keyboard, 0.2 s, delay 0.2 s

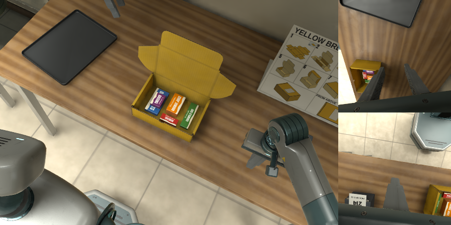R 330 882 275, 0 100 -1, -90 0 44, 0. L -111 821 820, 34 93 -15, 20 9 98, 53. Base. Camera 1861, 8 89 45, 100 -9 0

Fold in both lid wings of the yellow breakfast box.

R> d1 f1 L> d2 s1 B -30 -37 0.1
